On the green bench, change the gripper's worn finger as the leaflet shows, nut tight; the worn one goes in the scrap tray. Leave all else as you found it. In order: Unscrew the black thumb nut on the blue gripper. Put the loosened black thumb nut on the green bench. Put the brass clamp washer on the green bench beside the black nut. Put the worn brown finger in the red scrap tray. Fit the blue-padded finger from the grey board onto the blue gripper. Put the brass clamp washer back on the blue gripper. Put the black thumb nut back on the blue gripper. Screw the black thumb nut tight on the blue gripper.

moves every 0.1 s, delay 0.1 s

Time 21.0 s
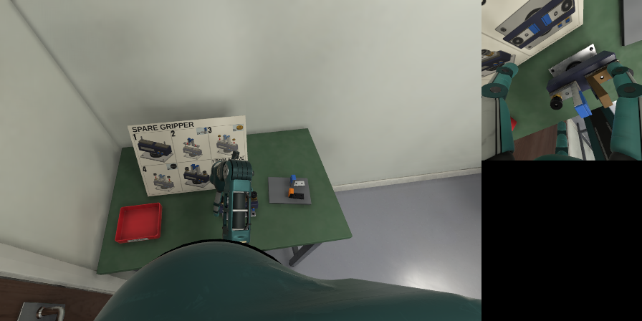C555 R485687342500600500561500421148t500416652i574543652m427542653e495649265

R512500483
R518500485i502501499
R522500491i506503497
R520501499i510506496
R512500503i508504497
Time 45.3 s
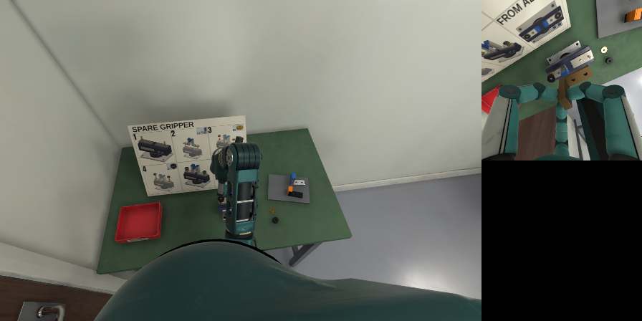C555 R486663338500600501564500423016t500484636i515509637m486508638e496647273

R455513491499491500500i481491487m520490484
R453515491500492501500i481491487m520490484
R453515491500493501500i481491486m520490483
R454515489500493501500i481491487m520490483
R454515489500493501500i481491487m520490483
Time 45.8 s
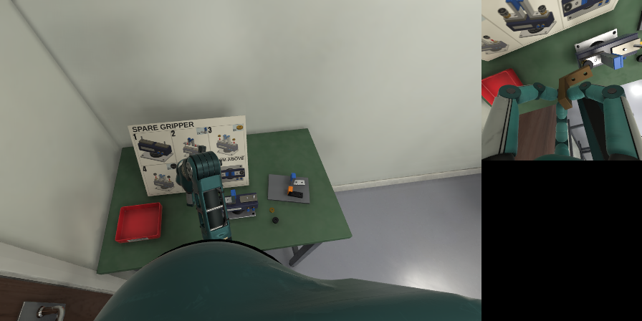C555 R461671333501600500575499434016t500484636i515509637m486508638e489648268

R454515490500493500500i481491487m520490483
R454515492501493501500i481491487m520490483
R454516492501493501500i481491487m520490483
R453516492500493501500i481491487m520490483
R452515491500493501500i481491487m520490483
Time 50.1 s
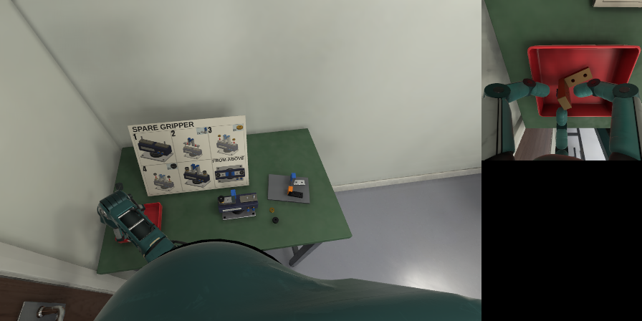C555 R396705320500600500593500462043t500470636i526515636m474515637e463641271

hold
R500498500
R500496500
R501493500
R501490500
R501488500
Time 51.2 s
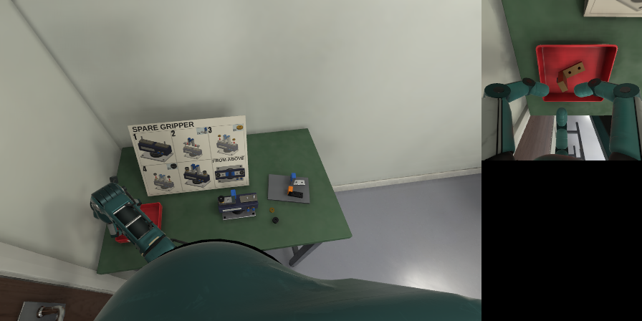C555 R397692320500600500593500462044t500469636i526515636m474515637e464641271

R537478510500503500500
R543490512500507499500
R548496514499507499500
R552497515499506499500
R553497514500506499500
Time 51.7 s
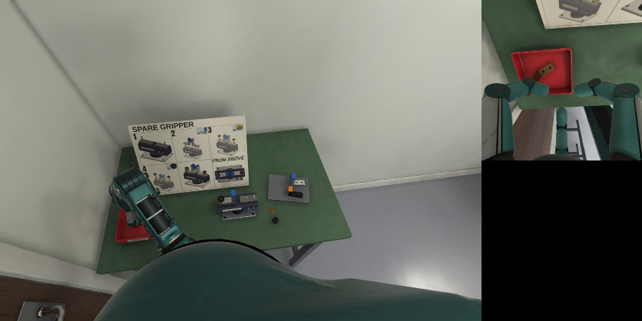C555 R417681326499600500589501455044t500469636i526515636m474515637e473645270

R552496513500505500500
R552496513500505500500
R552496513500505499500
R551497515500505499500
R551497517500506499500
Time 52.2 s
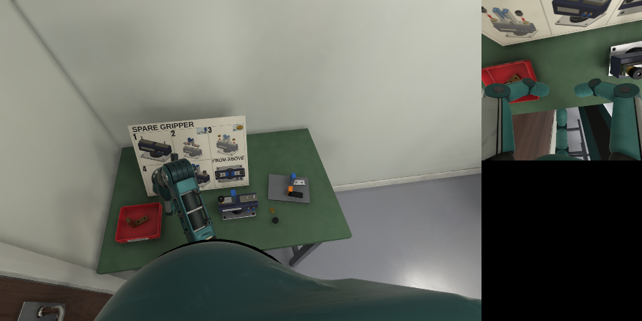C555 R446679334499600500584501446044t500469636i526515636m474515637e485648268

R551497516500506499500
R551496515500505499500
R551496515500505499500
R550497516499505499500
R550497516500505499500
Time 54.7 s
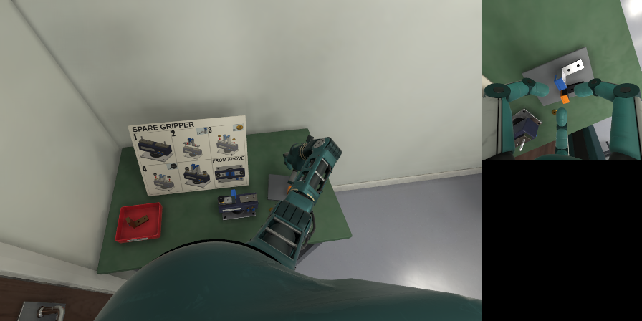C555 R551691365500600500553500415044t500469636i526515636m474515637e525629294

R501502502500501500500
R501504504500503500500
R502506505500505499500
R502509505500505499500
R501512503501503500500
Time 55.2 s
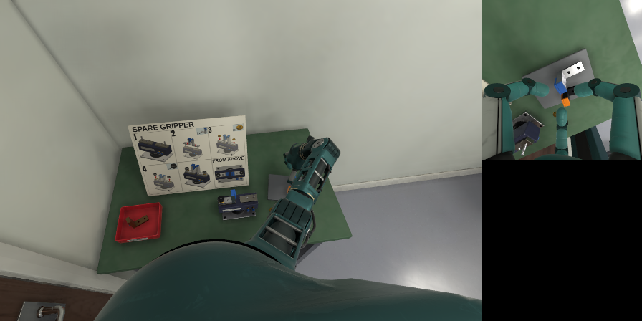C555 R551693366500600500549500413044t500469636i526515636m474515637e525628295

R500515501
R500514499
R500510499
R500507499
R500504500
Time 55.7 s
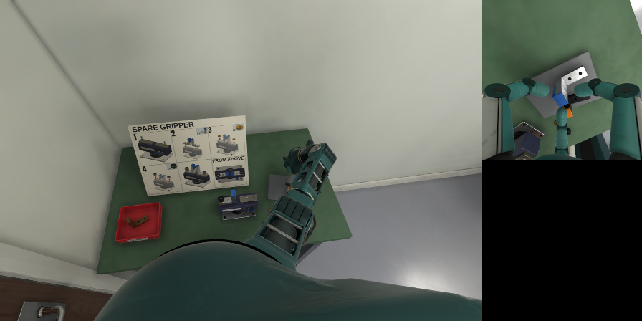C555 R551700367500600500547500412044t500469636i526515636m474515637e526627296

hold
hold
hold
Rt500503500i496498500m505497500
hold
Rt500503500i496498500
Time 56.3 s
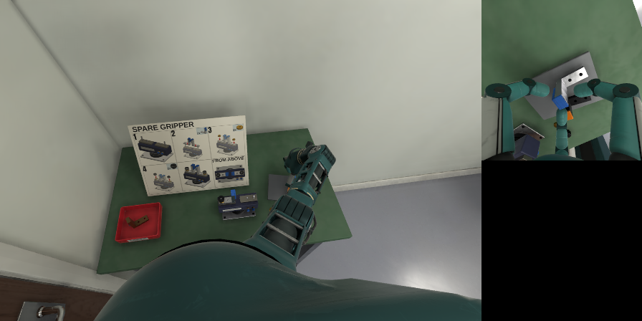C555 R551701367500600500547500412040t500471636i524514636m476514637e526627297

Rt500505500i496498500m505497500
Ri496498500m505497500
Rt500504500i496498500
Rt500503500i496498500m505497500
Rt500504500i496498500m505497500
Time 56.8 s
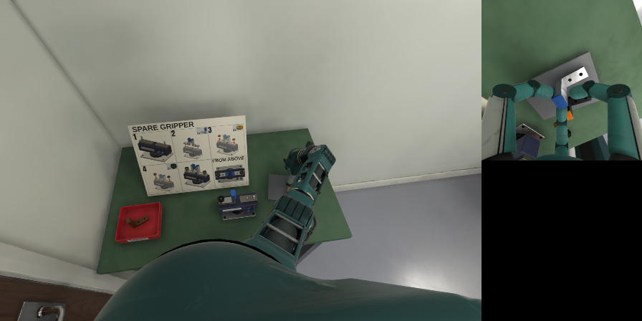C555 R551701367500600500547500412027t500477637i519511636m482510637e526627296

Rt500499500i496498500m500500499
Ri496498500
Ri496498500
Ri496498500
Ri496498500
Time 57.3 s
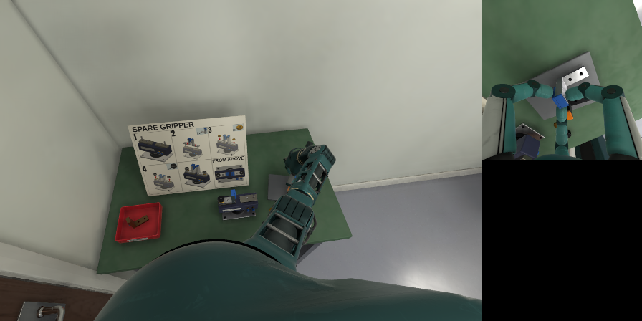C555 R551701367500600500547500412023t500476637i513508636m482510636e526627296

Rt500504498i498499498m503498498
Rt500509496i492496494m509495495
Rt500508496i494496494m508495495
Ri493496494m509495494
Rt500508496i491495493m511494493
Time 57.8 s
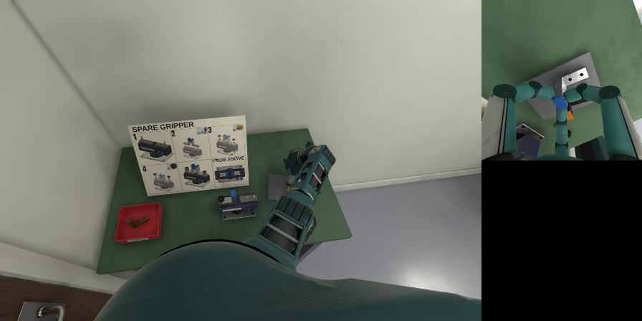C555 R551701367500600500547500412019t500478636i511506635m483510636e526627296

Rm512493492
hold
hold
R500498500
R499495500
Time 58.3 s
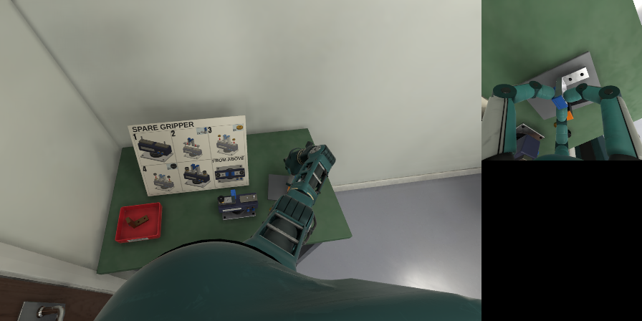C555 R551701367500600500547500412019t500478636i511506635m483510636e526627296

R499490500
R500486500
R500481500
R499476499t500510494i489494492m514493489
R495471497499499500500t500511494i488494491m516492488
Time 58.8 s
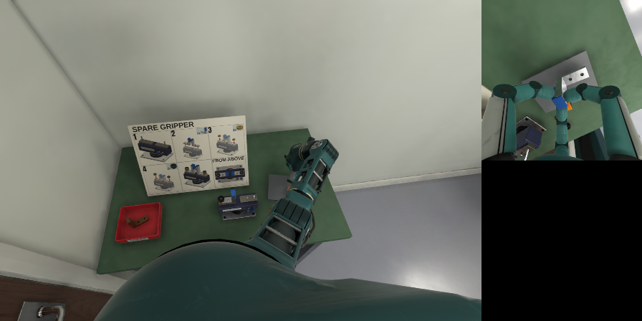C555 R551693367500600501547501412019t500478636i511506635m483510636e525628295

R487469493t500512492i486493489m517491486
R473474487500497501500t500512493i486493489m517491486
R461481481500496502500i486493489m517491486
R455485478499496501500i486493489m517491486
R453486477499496501500
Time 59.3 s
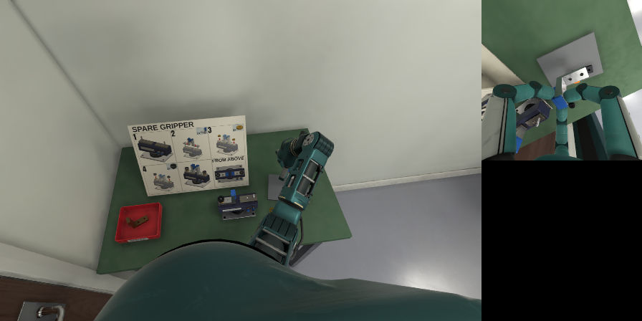C555 R538679360499600501551501414019t500479636i511506635m483510636e518635289

R454488477499496502500
R456489477499496502500
R457488478499497501500
R456488479499497501500i486493490m518491486
R456491479500496502500i486493490m518491486
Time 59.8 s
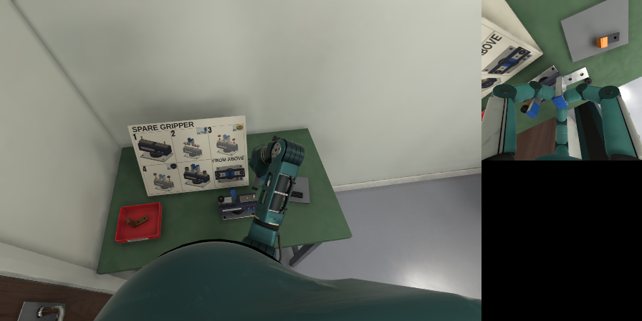C555 R513672347498600500556501417019t500478636i511506635m484510636e506644278

R459496480500496502500i486493490m518491486
R472507487499497501500i486493489m518491485
R487516494499498501500i486494489m518492485
R496515498i486494489m518492485
R500510500i486494489m518492485
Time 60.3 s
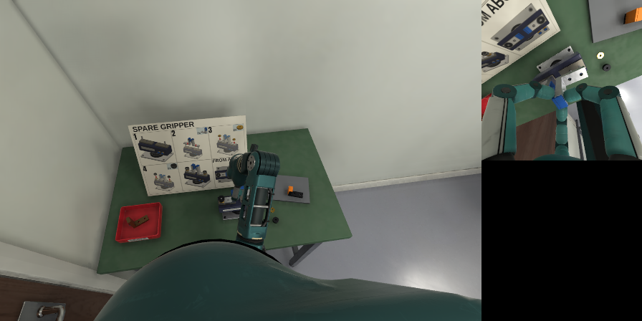C555 R499675340496600499561502421019t500478636i510506636m484510636e500648270

R501506501i486494489m518492485
Ri486494489m518492485
Ri486494489m518492485
R500500500i486494489m518492485
Ri486494489m518492485
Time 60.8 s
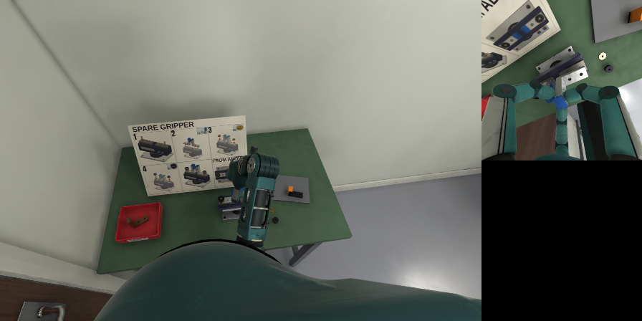C555 R499677340496600499561502421019t500478636i510506636m484510636e499648268

Ri486494489m518492485
Ri486494489m518492485
Ri486494490m518492485
Ri486494490m518492485
Ri486494490m518492485
R500500500500499500500i486494490m518492485
R500499500499498499500i486494490m518492485
R501498499498496497500i486494490m518492485
R501498499497495497500i486494490m518492485
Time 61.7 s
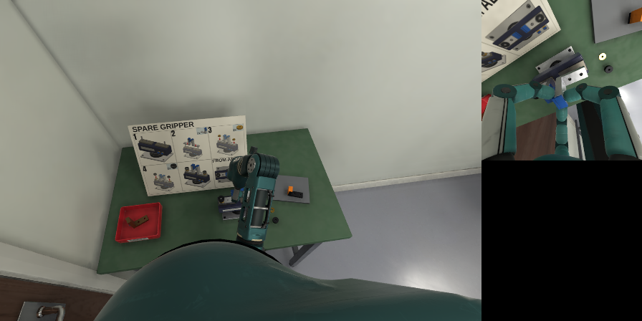C555 R498677340496600499562501422019t500478636i510506636m484510636e499648269

R501499499497496497500i486495490m519492485
R500499500498497498500i486495490m519492485
Ri486495490m519492485
Ri486495490m519492485
Ri486495490m519492485
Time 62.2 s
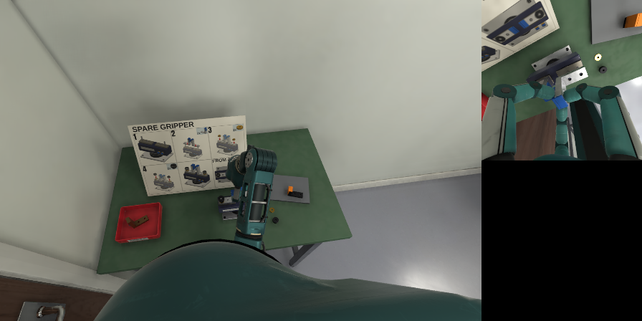C555 R499676340501600495567495426019t500478636i510506636m484509636e499647271

Ri486495490m519492485
Ri486495490m519492484
Ri486495490m519492484
Ri486495490m519492484
Ri486495490m519492484
R500501500i486495490m519492484
R500502500i486495490m519492484
R500503500i486495490m519492484
R500504500i486495490m519492484
R500505500i486495490m519492484
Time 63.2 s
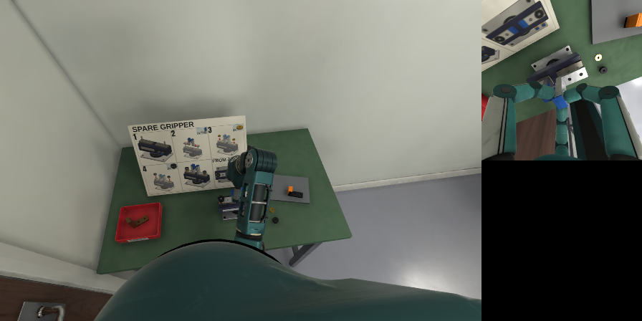C555 R499677340501600495567496426019t500478636i510506636m484509636e499647271

R500505500i486495490m519492484
R501505500i486495490m519493484
R501505500i486495490m519493484
R500505500i486495490m519493484
R500505500i486495490m519493484
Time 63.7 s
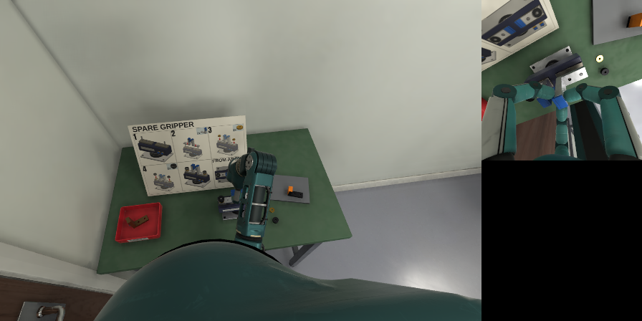C555 R499680340501600495567496426019t500478636i511506636m484510636e499647270

R500506500i486495490m519493484
R500506500i486495490m519493484
R500505500i486495491m519493484
R500505500i486495491m519493484
Ri486495490m519493483
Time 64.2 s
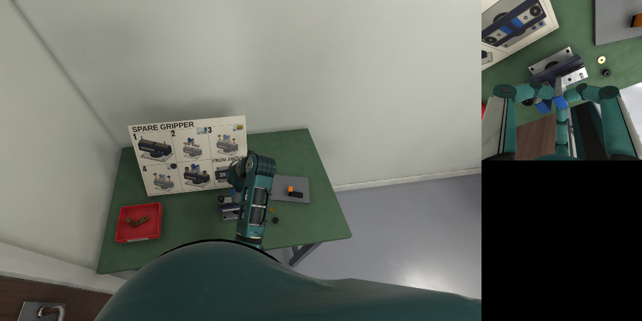C555 R499683340501600495567495426019t500478636i511506636m484509636e499648269

Ri486495490m520493484
Ri486495490m520493484
Ri486495490m520493483
Rt500509495i489497493m515494488
Rt500503499i496499498m506498497
Rt500499500i501500500m499500500
R500501500t500498500
Rt500498500i502501500m498501500
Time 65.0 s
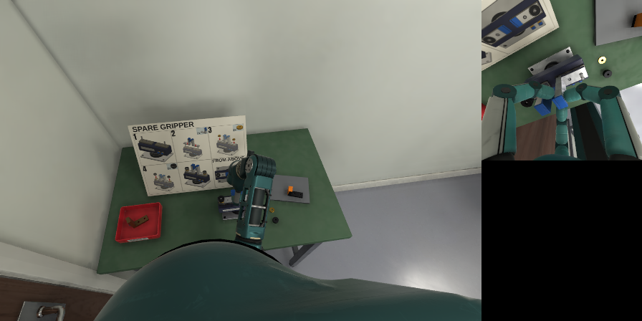C555 R499684340501600495567496426019t500478636i511506636m483510636e499648269

Rt500498500i502501500m498501500
Rt500495500i507504500m495503500
Rt500496500i510506500
Rt500499500m498501500
Rt500502500m499500500
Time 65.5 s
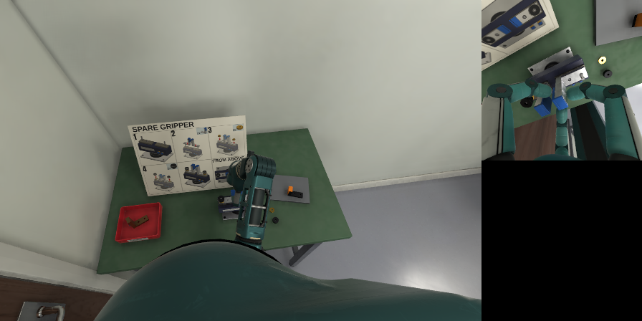C555 R499684340501600495567496426031t500472636i517510636m479512636e499648269

hold
hold
hold
R500498500
R500496500
R500493500
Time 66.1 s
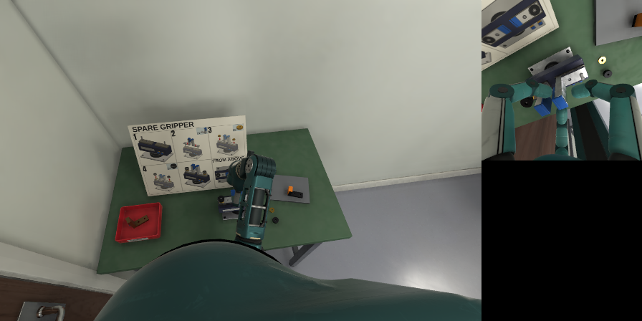C555 R499684340501600495567496426034t500474636i522513636m478513636e499648269

R499490500
R499486500
R501484499500501500500
R507486499500504500500
R516491499501506500500
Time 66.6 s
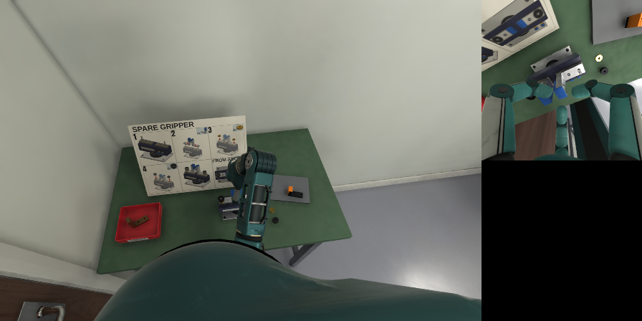C555 R499678340501600495567496425034t500474636i522513636m478513636e499647271

R529504498501508500500
R540518497501511500500
R543525496501513500500
R541527495502513500500
R534531496502512499500
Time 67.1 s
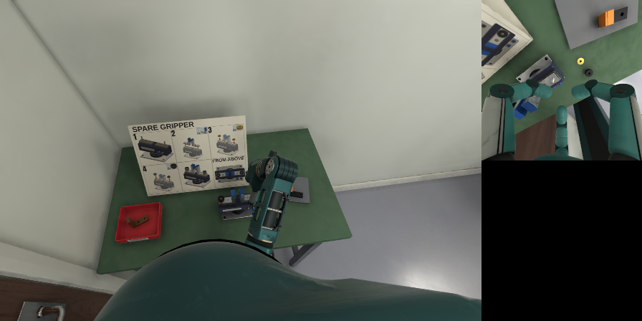C555 R516682339499600497552497415034t500474636i522513636m478513636e503648268

R526535497501511499500
R517537498501509499500
R511537498502508499500
R505530498502506499500
R501521499501504499500
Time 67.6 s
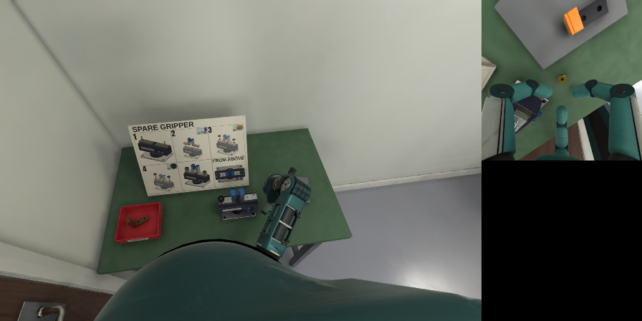C555 R529701337499600499534499406034t500474636i522513636m478513636e504649263

R500512499
hold
hold
hold
hold
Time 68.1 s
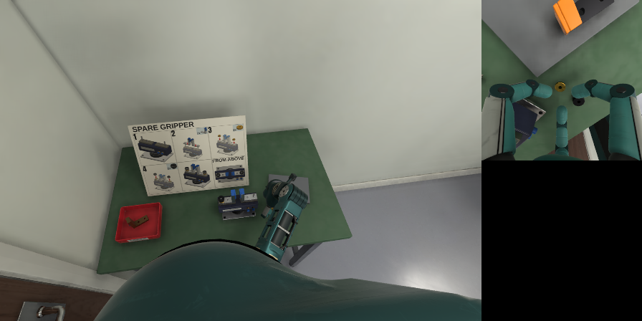C555 R530707337500600500531500405034t500474636i522513636m478513636e503649262

R499504500
R498509500
R498513501
R499514501
R500511501
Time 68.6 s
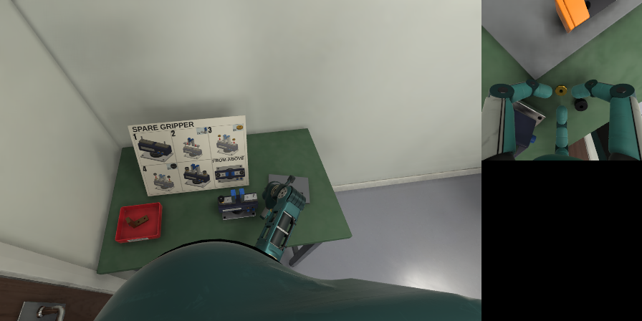C555 R529711337500600500531500405034t500474636i522513636m478513636e503649262

R500509500
R500506500
R500504500
R500504499
R500504499
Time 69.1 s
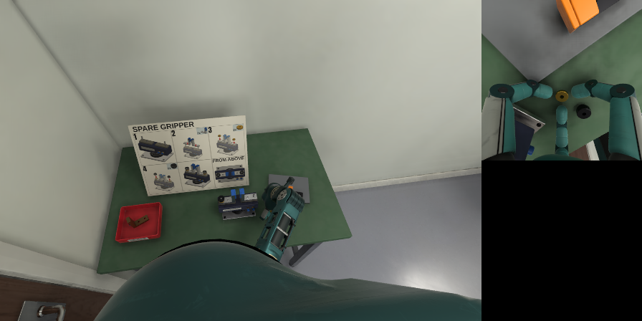C555 R529714338500600501531501405034t500475636i522513636m478513636e504649263

hold
Rt500499501
Rt500503501i498499500m502499500
Rt500505501i496498500m504498500
hold
Rt500504500i496498500m504498500
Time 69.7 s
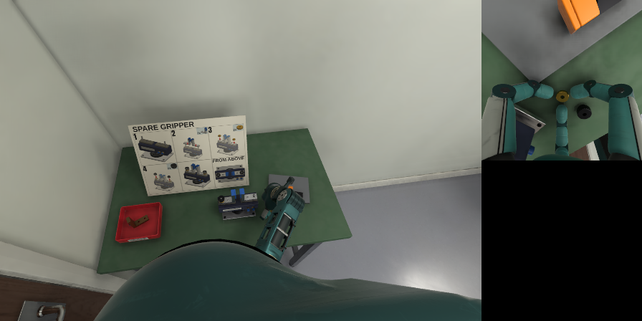C555 R529714338500600502531502405029t500477637i520512636m480511636e504649263

Rt500504500i496498500m504498500
Rt500504500i496498501m504498501
Rt500504500i496498501m504498501
Rt500505500i496498500m504498500
Rt500505500i495497500m505497500
